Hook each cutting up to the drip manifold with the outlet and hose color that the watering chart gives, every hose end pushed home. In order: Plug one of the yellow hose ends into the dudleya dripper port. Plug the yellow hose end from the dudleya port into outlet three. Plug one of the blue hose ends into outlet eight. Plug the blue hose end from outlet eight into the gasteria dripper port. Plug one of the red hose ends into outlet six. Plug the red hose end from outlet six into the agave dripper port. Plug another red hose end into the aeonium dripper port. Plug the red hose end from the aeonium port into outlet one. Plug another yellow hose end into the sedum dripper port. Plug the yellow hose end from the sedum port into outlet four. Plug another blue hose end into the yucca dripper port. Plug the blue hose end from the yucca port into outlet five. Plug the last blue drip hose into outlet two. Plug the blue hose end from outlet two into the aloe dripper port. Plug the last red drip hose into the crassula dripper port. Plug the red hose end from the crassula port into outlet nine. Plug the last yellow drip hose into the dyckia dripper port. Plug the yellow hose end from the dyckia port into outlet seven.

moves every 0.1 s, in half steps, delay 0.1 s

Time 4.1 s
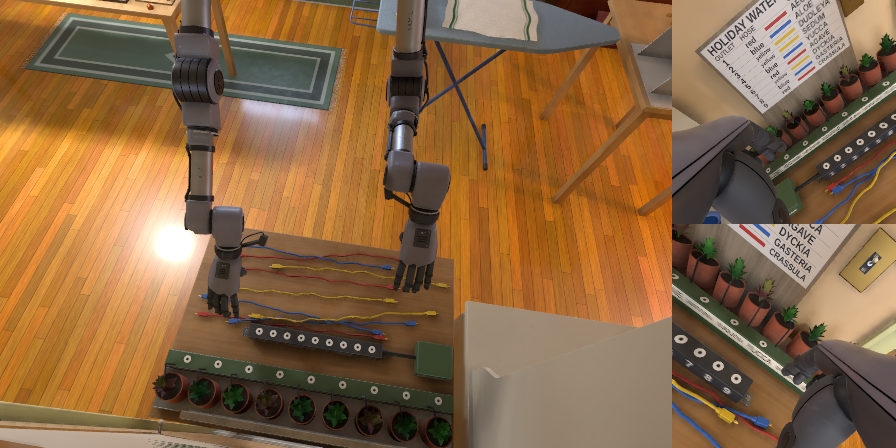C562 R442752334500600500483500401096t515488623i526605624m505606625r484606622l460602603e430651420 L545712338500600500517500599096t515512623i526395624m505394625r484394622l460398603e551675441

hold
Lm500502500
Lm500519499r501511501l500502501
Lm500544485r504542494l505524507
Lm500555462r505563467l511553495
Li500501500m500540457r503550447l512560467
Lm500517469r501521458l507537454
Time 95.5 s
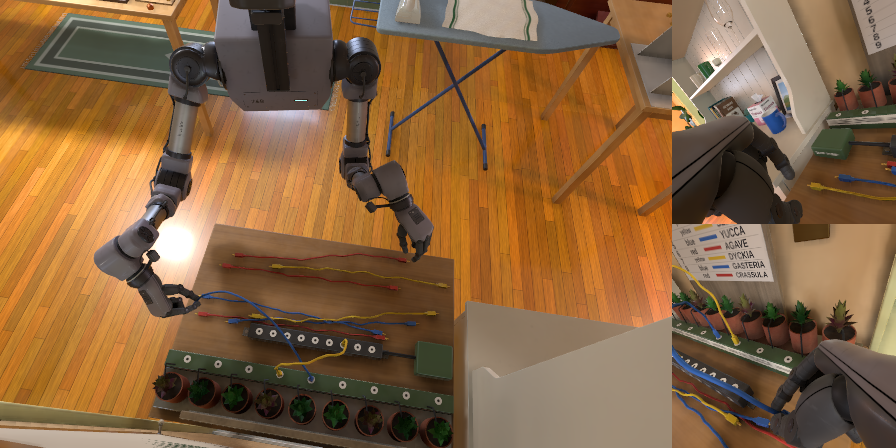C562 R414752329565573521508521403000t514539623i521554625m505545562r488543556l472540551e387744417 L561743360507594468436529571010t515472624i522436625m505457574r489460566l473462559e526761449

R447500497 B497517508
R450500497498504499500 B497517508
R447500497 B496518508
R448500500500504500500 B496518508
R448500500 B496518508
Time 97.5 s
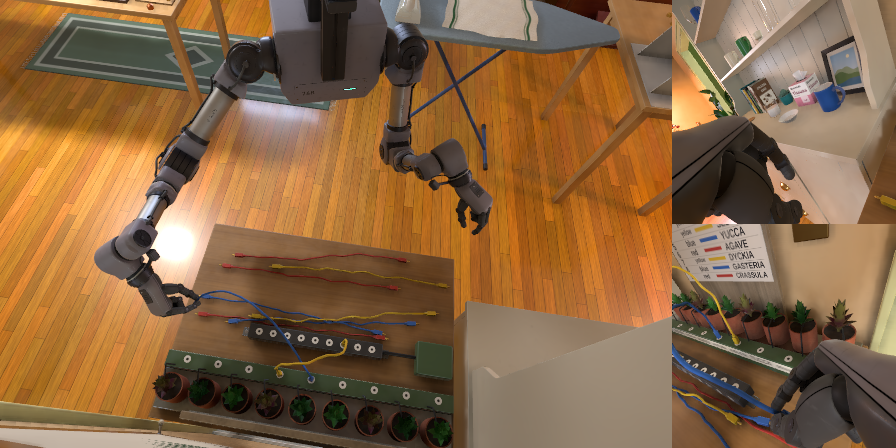C562 R414752329566572521508521403000t514539623i521554625m505545562r488543556l472540551e396727421 L605743380511594469429529564010t515472624i522436625m505457574r489460566l473462559e561761465

R470500498 B498510504
R473500500500502500500 B498509504
R476500499 B498508504
R476498499500502500500 B498508504
R480500499 B499507504
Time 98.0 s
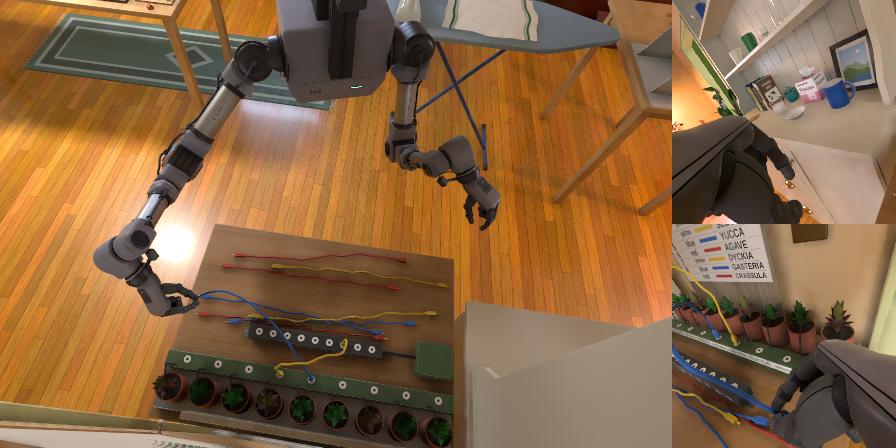C562 R413752329566572521508521402000t514539623i521554625m505545562r488543556l472540551e400724421 L611743384511594469428529563010t515472624i522436625m505457574r489460566l473462559e566761467

R484500501 B499506503
R485500499 B499505502
R487500500 B499505502
R491500500500502500500
R494500499 B500502501
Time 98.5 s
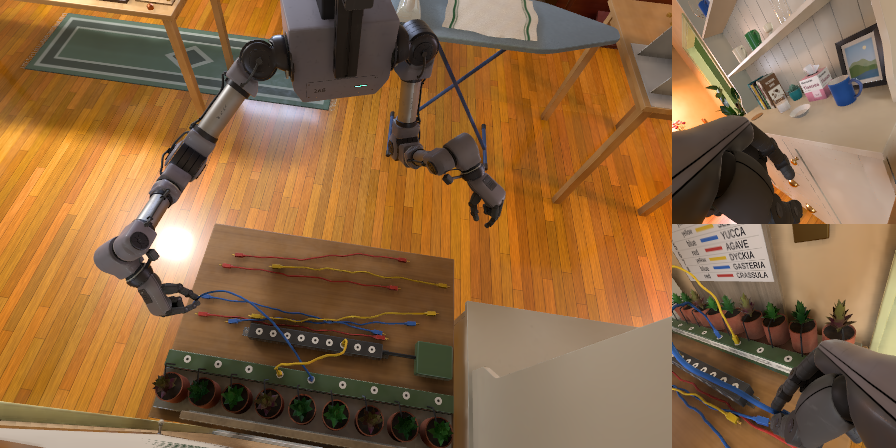C562 R414752329566572521508521403000t514539623i521554625m505545562r488543556l472540551e402723420 L615743385512594469427529562010t515472624i522436625m505457574r489460566l473462559e569761469

R494500499
R496500500 B500501500
hold
hold
hold
R508504506496500512500
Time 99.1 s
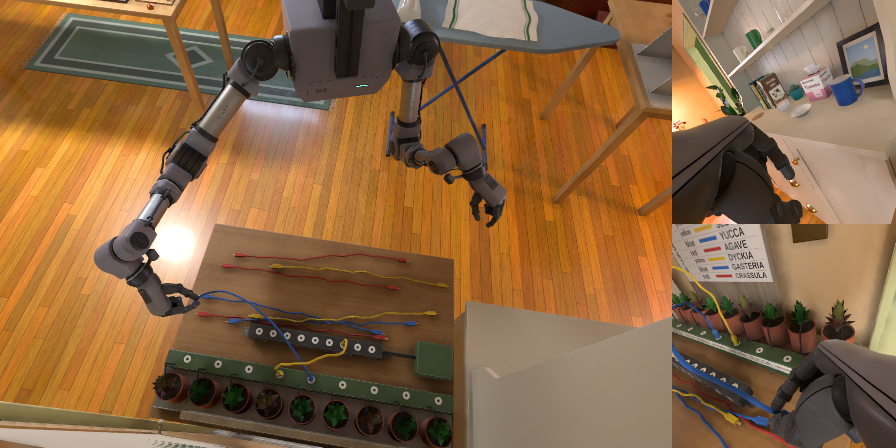C562 R414752329566572521508521402000t514539623i521554625m505545562r488543556l472540551e403722420 L615743386511594469427529562010t515472624i522436625m505457574r489460566l473462559e569761469

R521508516492498528500
R534516526487498543500
R543522534483496554500t502510497i499490496
R551526540481496562500t502513496i499488495
R558528541478494568500t503515495i499486494
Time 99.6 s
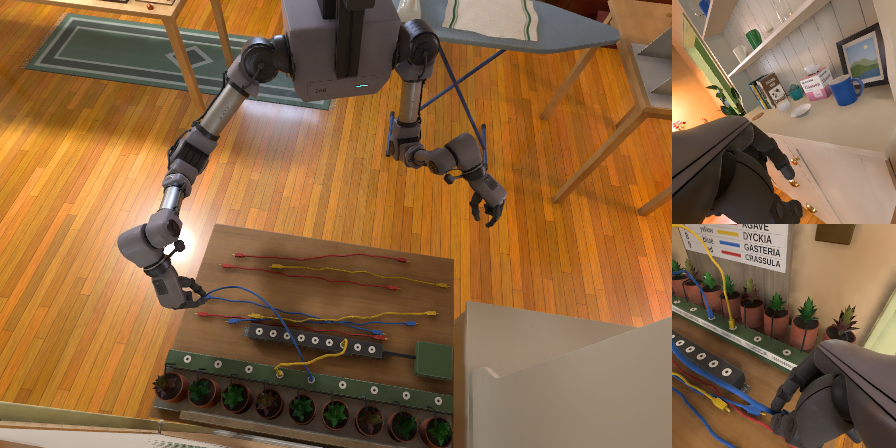C562 R420756334536592513504512401000t514540623i521554625m505545562r488543556l472540551e403734432 L615743386511594469427529562010t515472624i522436625m505457574r489460566l473462559e569761469

R558528541477494571500t503517493i499483492
R556530540477496571500t503519492i498480491
R557532543478496572500t503520492i498479490
R558536544479496570500t503516493i499483492m500500501
R556538545480498573500t502511496i499488495m500500502r500500501l500500501
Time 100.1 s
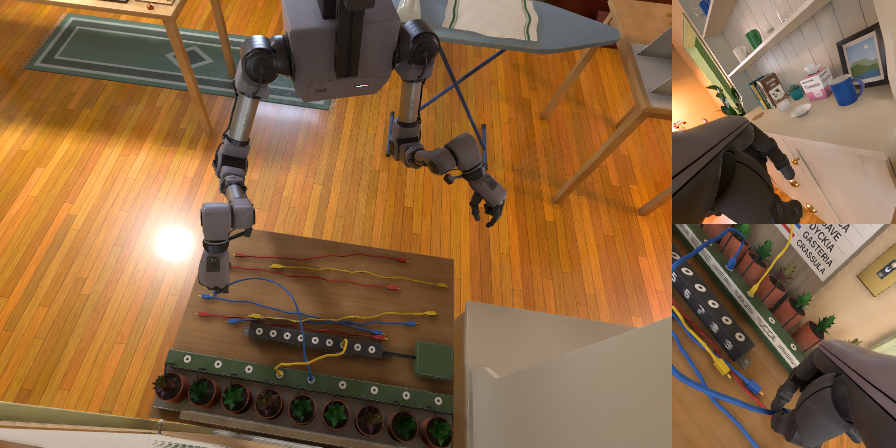C562 R430763343480598493505494400000t514540624i521554625m505545562r488543556l472540551e430755442 L615743385512594469427529562010t515472624i522436625m505457574r489460566l473462559e569761469

R552540543481498571500t502506499i500494498m500500503r500499502l500499502
R542546536485496560500t502505499m500499504r500498504l500499503
R532554526490496545500m500499504r500498504l500499503
R519556512493498526500t501506498i499492497m500499503r500499503
R508554502497498510500m500500502r500500502
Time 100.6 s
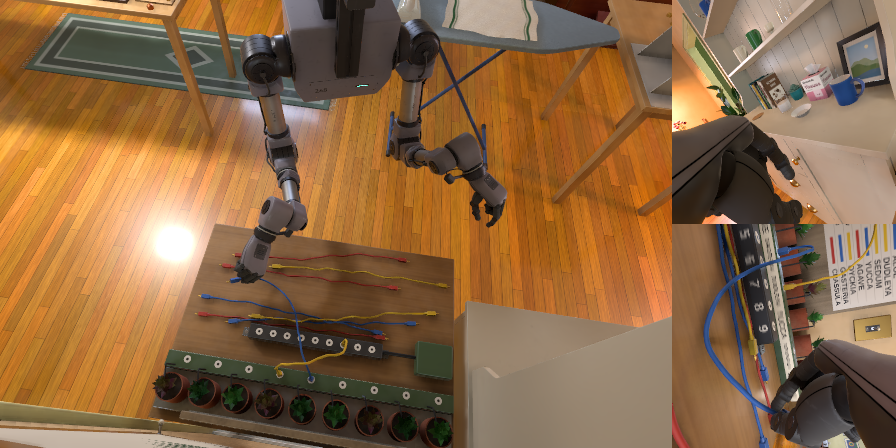C562 R441774354431569478514483402000t514540624i521555625m505544567r488541560l473539554e466763465 L615743386512594469427529562010t515472624i522436625m505457574r489460566l473462559e569761469

R501546498l500499501
R498538499t502506498
R500522500
Rm500500499r500500499l500501499
hold
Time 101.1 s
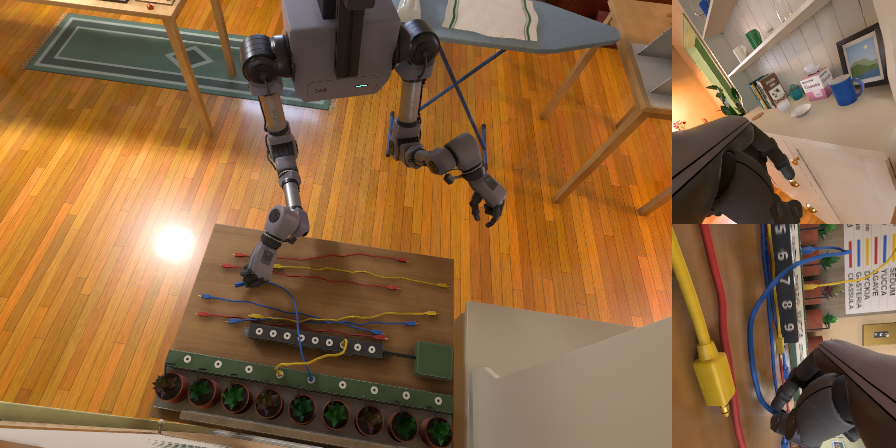C562 R441783353429567477515482403000t514540624i521555625m505544569r489541561l473538555e465764467 L615743386511594469427529562010t515472624i522436625m505457574r489460566l473462559e569761469

hold
Rm500500499r500500499l500500499
hold
hold
hold
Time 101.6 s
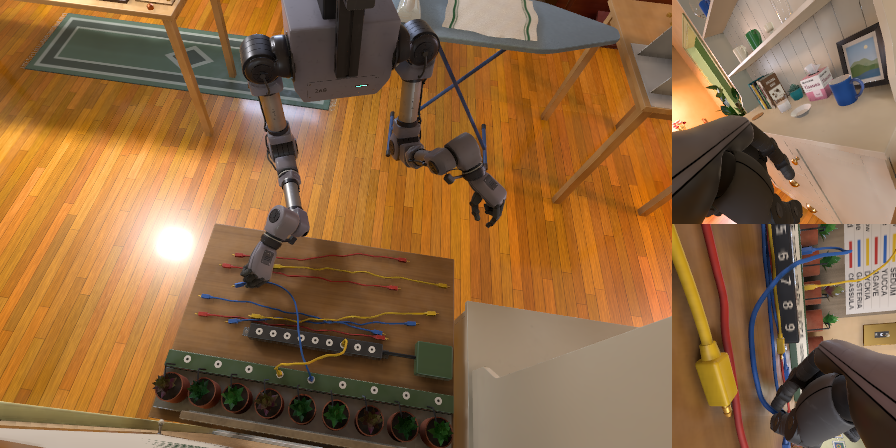C562 R441783353430567477515483403000t514540624i521555625m505544567r488541560l473539554e465764467 L615743385511594469427529562010t515472624i522436625m505457574r489460566l473462559e569761469

Ri499493497
Rt501502499i500497499m500500501r500500501l500500501
R501502498t501494500i500504500m500500505r500499504l500499504
Rt501489500i501509500m500500506r500499506l500499505
Rt501490500i501510500m500500506l500499504
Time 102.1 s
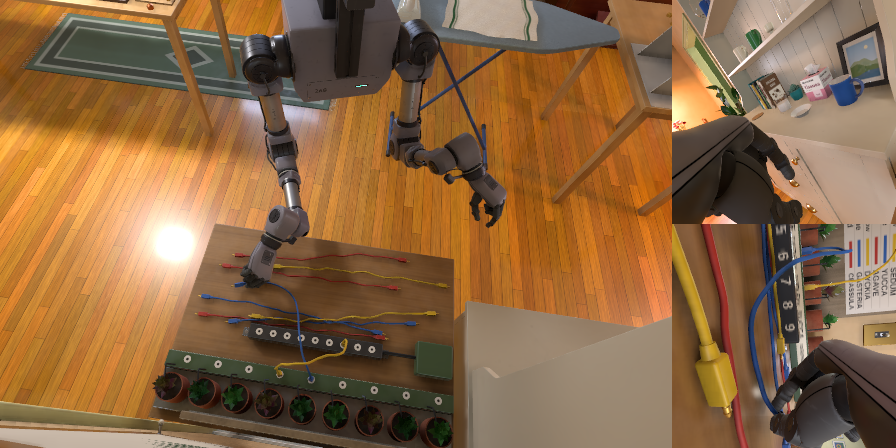C562 R441783353430567477515483403000t515536624i521556625m505544570r489540562l473538556e465764467 L615743386512594469427529562010t515472624i522436625m505457574r489460566l473462559e569761469

Rm500500503
Ri500503500r500500501l500500501
hold
hold
hold
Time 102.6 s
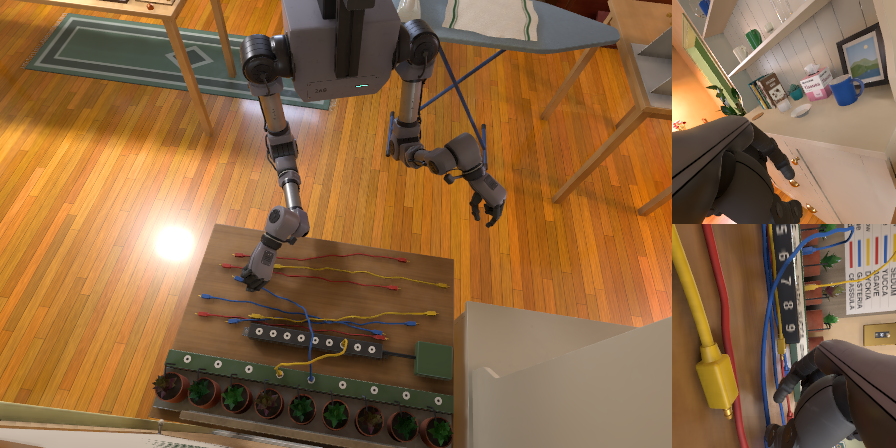C562 R441783353430567477515483403012t515528624i522565625m505544574r489540566l473538559e465764467 L615743385511594469427529562010t515472624i522436625m505457574r489460566l473462559e569761469

R499496502
R493480501
R484466501
R480458499
R483462498
